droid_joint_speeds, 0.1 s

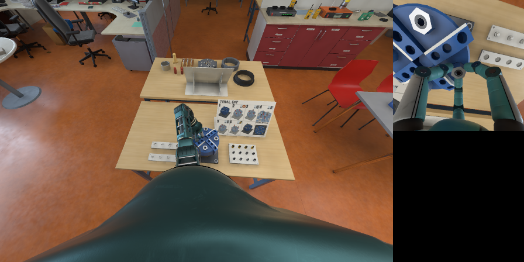R joints -4 33 61 -37 -111 -69, 526 -35 198, 0 0 -100, 44 90 0, 25, tips 0 -21 152, 18 11 152, -17 10 151. Torso joints 841. Camera 98 -7 961, 53 -5 -85, -9 -100 0

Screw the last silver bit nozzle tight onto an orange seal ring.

[-0.01, -0.02, 0.06, -0.03, -0.04, -0.04, 0.93, 0.000, -0.057, 0.029, 0.063, 0.034, 0.035, -0.054, 0.029, 0.030, 0.000]
